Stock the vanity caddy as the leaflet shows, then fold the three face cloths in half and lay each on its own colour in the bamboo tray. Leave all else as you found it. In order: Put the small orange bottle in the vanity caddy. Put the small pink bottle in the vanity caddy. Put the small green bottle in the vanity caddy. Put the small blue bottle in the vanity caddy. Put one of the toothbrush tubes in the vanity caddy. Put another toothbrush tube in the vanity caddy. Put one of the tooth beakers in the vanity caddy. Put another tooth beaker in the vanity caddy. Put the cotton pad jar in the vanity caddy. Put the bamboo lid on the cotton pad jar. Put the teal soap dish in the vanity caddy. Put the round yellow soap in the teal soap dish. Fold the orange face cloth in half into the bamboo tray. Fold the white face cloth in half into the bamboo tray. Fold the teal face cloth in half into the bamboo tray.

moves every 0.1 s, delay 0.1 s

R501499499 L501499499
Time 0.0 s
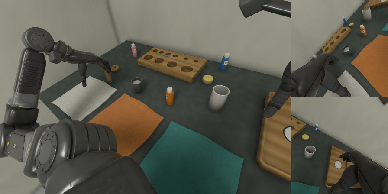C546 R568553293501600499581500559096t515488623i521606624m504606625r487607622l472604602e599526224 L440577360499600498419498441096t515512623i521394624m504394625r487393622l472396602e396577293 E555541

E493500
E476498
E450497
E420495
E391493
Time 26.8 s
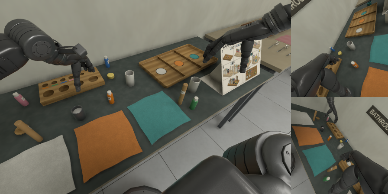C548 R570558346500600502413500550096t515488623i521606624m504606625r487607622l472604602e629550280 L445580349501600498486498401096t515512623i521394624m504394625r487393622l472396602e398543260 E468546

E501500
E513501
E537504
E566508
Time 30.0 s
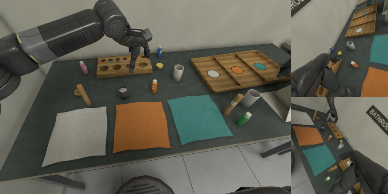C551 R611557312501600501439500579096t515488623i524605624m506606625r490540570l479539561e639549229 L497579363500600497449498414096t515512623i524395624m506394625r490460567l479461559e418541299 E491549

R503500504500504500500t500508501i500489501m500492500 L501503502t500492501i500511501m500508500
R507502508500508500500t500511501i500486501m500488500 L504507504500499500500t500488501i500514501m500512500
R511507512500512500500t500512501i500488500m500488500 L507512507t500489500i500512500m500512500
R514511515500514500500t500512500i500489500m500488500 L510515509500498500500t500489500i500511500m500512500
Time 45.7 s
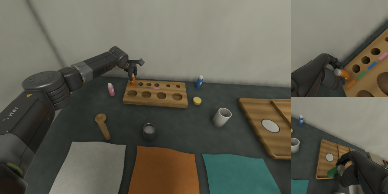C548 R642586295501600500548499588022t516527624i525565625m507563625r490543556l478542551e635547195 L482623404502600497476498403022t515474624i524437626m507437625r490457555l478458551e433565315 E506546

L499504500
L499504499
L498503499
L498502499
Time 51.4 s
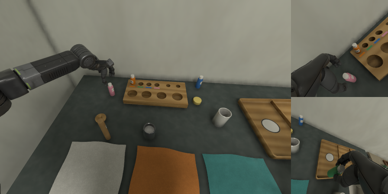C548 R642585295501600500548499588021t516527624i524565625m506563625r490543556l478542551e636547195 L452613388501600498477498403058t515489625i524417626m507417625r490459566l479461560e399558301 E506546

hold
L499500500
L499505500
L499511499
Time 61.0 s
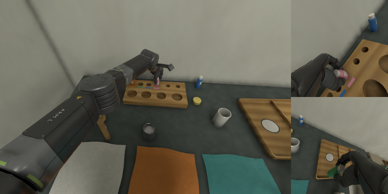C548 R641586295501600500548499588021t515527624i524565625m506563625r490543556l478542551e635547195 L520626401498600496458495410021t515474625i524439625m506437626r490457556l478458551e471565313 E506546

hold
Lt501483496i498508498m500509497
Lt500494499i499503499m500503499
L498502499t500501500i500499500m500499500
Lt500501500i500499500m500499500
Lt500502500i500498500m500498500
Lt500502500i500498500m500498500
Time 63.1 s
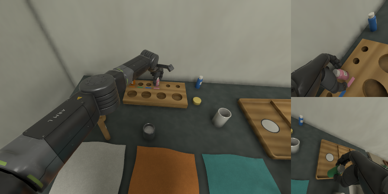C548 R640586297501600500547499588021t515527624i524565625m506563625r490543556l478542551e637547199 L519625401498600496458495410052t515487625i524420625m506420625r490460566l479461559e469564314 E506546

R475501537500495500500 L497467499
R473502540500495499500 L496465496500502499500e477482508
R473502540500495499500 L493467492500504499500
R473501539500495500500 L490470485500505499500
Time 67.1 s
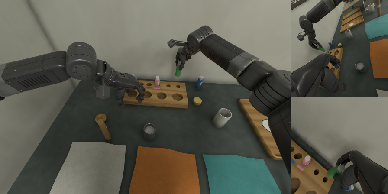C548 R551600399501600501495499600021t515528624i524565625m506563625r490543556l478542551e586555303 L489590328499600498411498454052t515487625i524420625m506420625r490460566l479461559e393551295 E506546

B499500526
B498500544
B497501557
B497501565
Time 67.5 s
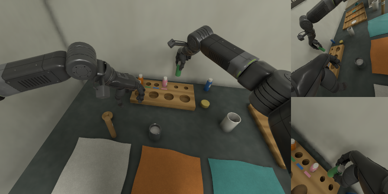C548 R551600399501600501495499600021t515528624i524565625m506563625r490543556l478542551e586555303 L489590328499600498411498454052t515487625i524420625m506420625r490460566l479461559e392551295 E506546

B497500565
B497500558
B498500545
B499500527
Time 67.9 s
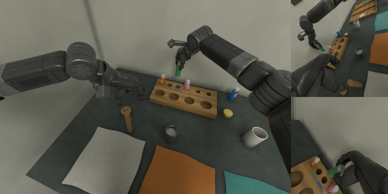C548 R551600399502600501495499600021t515528624i524565625m506563625r490543556l478542551e586555303 L490590328500600498411499454052t515487625i524420625m506420625r490460566l479461559e393551295 E506546

hold
hold
hold
hold
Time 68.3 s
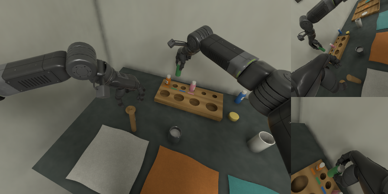C548 R551600399501600501495499600021t515528624i524565625m506563625r490543556l478542551e586555303 L489590328500600497411498454052t515487625i524420625m506420625r490460566l479461559e393551295 E506546

hold
hold
E487500
E463500
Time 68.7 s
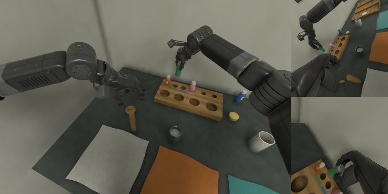C548 R550600399501600501494499600021t515528624i524565625m506563625r490543556l478542551e585555304 L489590328500600498412498453052t515487625i524420625m506420625r490460566l479461559e392551294 E505546

E439500
E431500
E447500
hold
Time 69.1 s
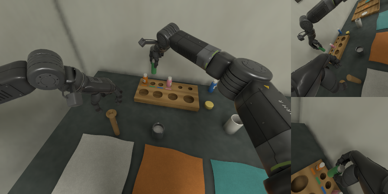C548 R506600405501600501470499595021t515528624i524565625m506563625r490543556l478542551e564555321 L465590321500600498426498433052t515487625i524420625m506420625r490460566l479461559e379551265 E491546

hold
hold
hold
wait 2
R501504499500501500500
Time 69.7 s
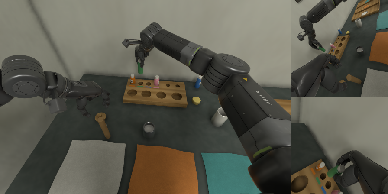C548 R499600405501600501466499594021t515528624i524565625m506563625r490543556l478542551e560555324 L461590319500600498429498430052t515487625i524420625m506420625r490460566l479461559e378551260 E489546

R500510498500502500500
R500516498500503501500
R499518499500503501500
R501521499500504501500
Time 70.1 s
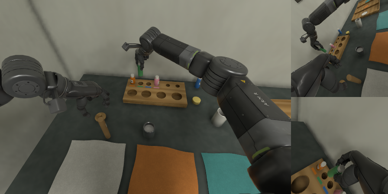C548 R498606405500600501470499595021t515528624i524565625m506563625r490543556l478542551e560558324 L461590319500600498429498430052t515487625i524420625m506420625r490460566l479461559e378551260 E489546

R501523498501504500500
R501523498501504501500
R500522498500503501500
R501517498500503501500
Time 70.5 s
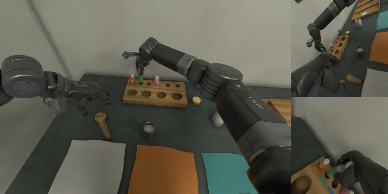C548 R498616405500600501475499597021t515528624i524565625m506563625r490543556l478542551e559563323 L461590319500600498429498430052t515487625i524420625m506420625r490460566l479461559e378551260 E489546

R501511498500502500500
R501504499
L501499499
hold
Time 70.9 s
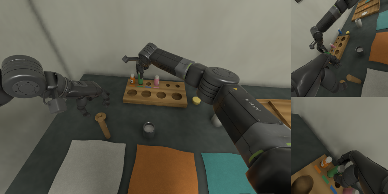C548 R498619404500600501476499597021t515528624i524565625m506563625r490543556l478542551e558565322 L461590319500600498429498430052t515487625i524420625m506420625r490460566l479461559e378551260 E489546

hold
R502500500
R502501501t501519495
R501501501
R501501501
hold
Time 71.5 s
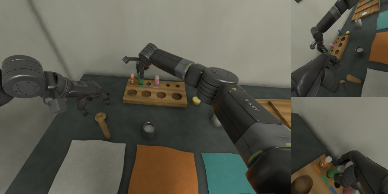C548 R499620405500600501476499597021t515527624i524565625m506563625r490543556l478542551e558566322 L461590319500600498429498430052t515487625i524420625m506420625r490460566l479461559e378551260 E489546

hold
hold
R500499499
R500500500t503520494i497488497
R500502500
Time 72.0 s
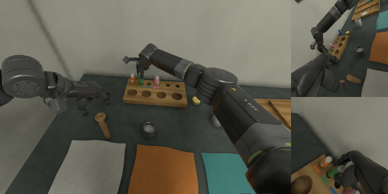C548 R499621405500600501476499597021t515527624i524565625m506563625r490543556l478542551e557566322 L461590319500600498429498430052t515487625i524420625m506420625r490460566l479461559e378551260 E489546

R501503500
R501504499
R501506499
hold
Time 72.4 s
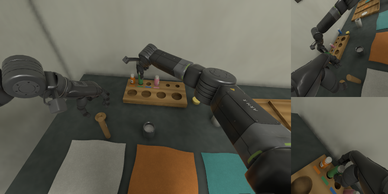C548 R498621406499600501476498597021t515527624i523565625m506563625r490543556l478542551e557566323 L461590320500600498429498430052t515487625i524420625m506420625r490460566l479461559e378552260 E489546

R501507499
hold
hold
hold
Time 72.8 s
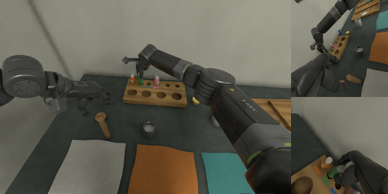C548 R498621406499600502476498597021t515527625i523564625m506563624r490543556l478542551e556566323 L461590320500600498429498430052t515487625i524420625m506420625r490460566l479461559e378552261 E489546

R503505500
R503504500
R503502499
R502500499
R502498499
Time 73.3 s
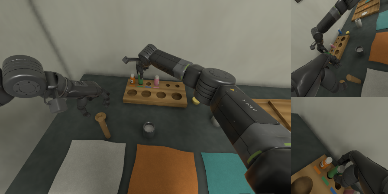C548 R498621406499600501476499597021t515527625i523564625m506563625r490543556l478542551e557566323 L461590320500600498429498430052t515487625i524420625m506420625r490460566l479461559e378552260 E489546

R501497499
R501496499
R501495499
hold
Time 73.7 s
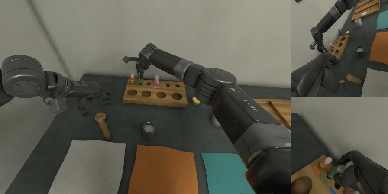C548 R498620406500600501476499597022t515527625i523564626m506563625r490543556l478542551e557565322 L461590319500600497429498430052t515487625i524420625m506420625r490460566l479461559e378551260 E489546

hold
hold
R501500498
R501500496t501521494i499489496m500493497
hold
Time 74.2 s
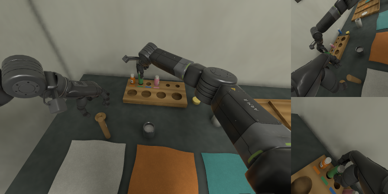C548 R498620405500600501476499597021t515527625i523564626m506563625r490543556l478542551e558566322 L461590319500600498429498430052t515487625i524420625m506420625r490460566l479461559e378551260 E489546

R501499498
hold
hold
R500499499
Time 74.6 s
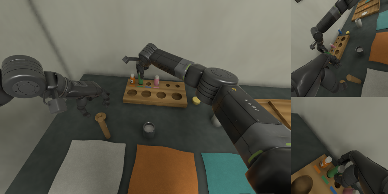C548 R498620405500600501476499597021t514527624i524564625m506563625r490543556l478542551e558566322 L461590319500600498429498430052t515487625i524420625m506420625r490460566l479461559e378551260 E489546

R500500498
R500502498
R501502499
R501502499
R501501499t503520494e499498500
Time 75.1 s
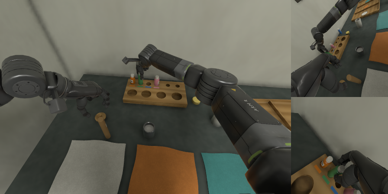C548 R498621405500600501476499597021t514527624i524564625m506563625r490543556l478542551e558566322 L461590319500600498429498430052t515487625i524420625m506420625r490460566l479461559e378551260 E489546

R501501499e499498500
R501500500e499499500
hold
R501499499
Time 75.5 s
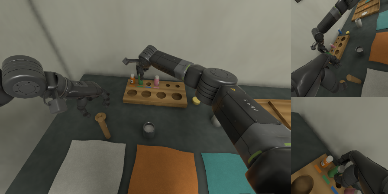C548 R498622405500600501476499597021t514527624i524564625m506563625r490543556l478542551e558566322 L461590319500600497429498430052t515487625i524420625m506420625r490460566l479461559e378551260 E489546

hold
hold
R500500499
R500502499
R500504499
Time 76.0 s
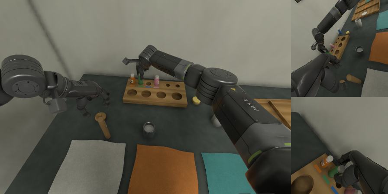C548 R498622405500600501476499597021t514527624i524564625m506563625r490543556l478542551e557566322 L461590319500600498429498430052t515487625i524420625m506420625r490460566l479461559e378551260 E489546

R501504499
R501504499
R501505499t504520494
R501505499
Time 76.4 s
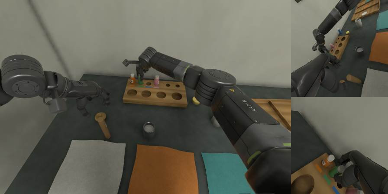C548 R498625405500600501477499597021t514527624i524564625m506563625r490543556l478542551e557567322 L461590319500600498429498430052t515487625i524420625m506420625r490460566l479461559e378551260 E489546

R502504499
R502503499
R501502499
hold
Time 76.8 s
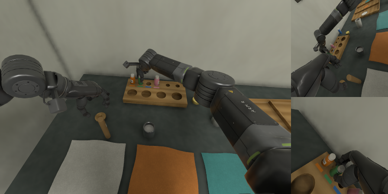C548 R499626405500600501476499597021t515527624i524565625m506563625r490543556l478542551e557568322 L461590319500600498429498430052t515487625i524420625m506420625r490460566l479461559e378551260 E489546

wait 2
Rt501510498i499494499m500496499
Rt500501500i500500501m500500501
Rt500499500i500501500m500501500
Rt500499500i500502500m500502500
Rt500498499i500502499m500502499
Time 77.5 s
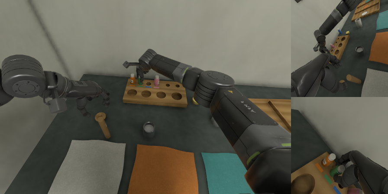C548 R498627405500600501476499597025t515525625i524567626m506565625r490543556l478542551e556568322 L461590319500600498429498430052t515487625i524420625m506420625r490460566l479461559e378551260 E489546

Rt500498500i500503500m500503500
Rt500492500i500508500m500510500r500500503l500499503
Rt500490500i500510500m500512500r500499504
R502499499t500492500i499508500r500498507l501498506
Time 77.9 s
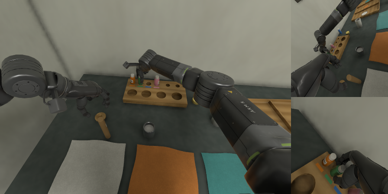C548 R498627405500600501476499597040t515519625i524574626m506574625r490542558l478541553e556568322 L461590319500600498429498430052t515487625i524420625m506420625r490460566l479461559e378551260 E489546

Rl500499504
R501499499t500499500r500500504l500500503
Rr500500502l500500502
Rr500500502
hold
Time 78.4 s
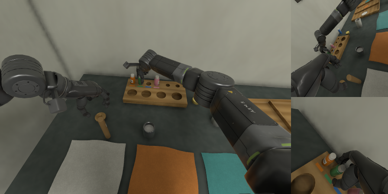C548 R499627405500600501476499597048t515515624i523578626m506578625r490541565l478540558e557568322 L461590319500600498429498430052t515487625i524420625m506420625r490460566l479461559e378551260 E489546

Rr500500502l500500501
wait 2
R501488499t500502500i500499500
R502477499t501509499i500496499m500497499r500500499l501500500
R504464499500502500500t500502500i500499500m500499500r500499500l501499501
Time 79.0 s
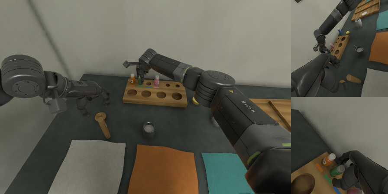C548 R499623405500600501476499597045t515517624i523577625m506578625r490541566l478540559e558567322 L461590319500600497429498430052t515487625i524420625m506420625r490460566l479461559e378551260 E489546

R509459498500503500500t500509499i500495500m500496500r500500498l501500499
R521464498500505500500t500497500i500501500m500500501r500499500l500500501e520481502
R534474498500507499500t500497500
R544484497500508499500r500500501l500500501
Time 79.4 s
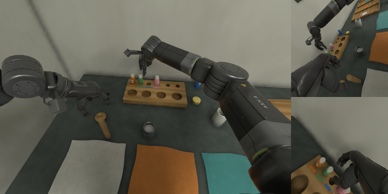C548 R507610404500600502483499599041t515520624i523575625m506576625r490540566l479539560e566560323 L461590319500600498429499430052t515487625i524420625m506420625r490460566l479461559e378552260 E489546

R547491496499507500500
R548495497499506500500
R547497497499505500500
R546499498500504500500e532498491
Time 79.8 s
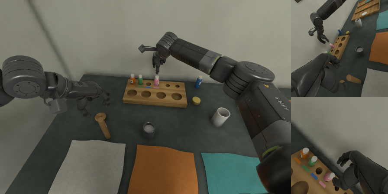C548 R525607403501600501492499600044t515517624i523576625m506576625r490540566l479539560e581560320 L461590319500600497429498430052t515487625i524420625m506420625r490460566l479461559e378552260 E489546

R547501498500504500500e531498490
R547501498500504500500e529499489
R546501498500504500500e527500488
R546500499500504500500
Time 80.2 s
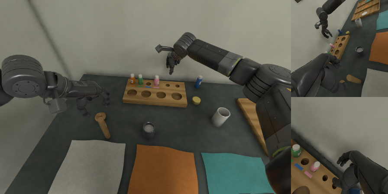C548 R545608403501600501498499600044t515517624i523576625m506576625r490540566l479539560e593559315 L461590319500600498429498430052t515487625i524420625m506420625r490460566l479461559e378551260 E489546

R547499499500504500500
R546499499500504500500
R545501499500504500500
R546503500500503500500
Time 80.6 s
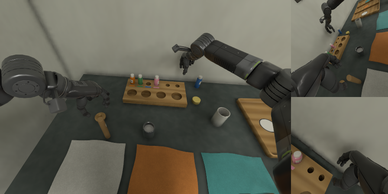C548 R564608403501600501504499600044t515517624i523576625m506576625r490540566l479539560e603559310 L461590319500600498429498430052t515487625i524420625m506420625r490460566l479461559e378551260 E489546

R547504501500503500500
R547507501500503500500e514498489
R545510500500503499500
R536509500500503499500
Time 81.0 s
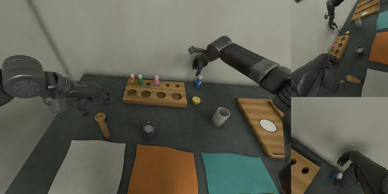C548 R583612404501600501508499600044t515517624i523576625m506576625r490540566l479539560e609559306 L461590320500600498429498430052t515487625i524420625m506420625r490460566l479461559e378552260 E489546

R524507499
R511502499500501500500
hold
hold
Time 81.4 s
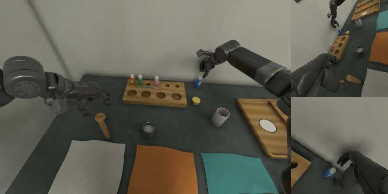C548 R590614404501600500510500600044t515517624i523576625m506576625r490540566l479539560e610560304 L461590320500600497429498430052t515487625i524420625m506420625r490460566l479461559e377552260 E489546

R499499499
hold
R498503501
R497508503
R497514504
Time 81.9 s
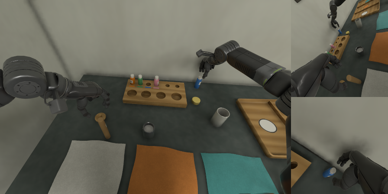C548 R589616405501600500510500600044t515517624i523576625m506576625r490540566l479539560e609561305 L461590320500600498429498430052t515487625i524420625m506420625r490460566l479461559e377552260 E489546

R497518503
R498520501
R499521500
R499516500
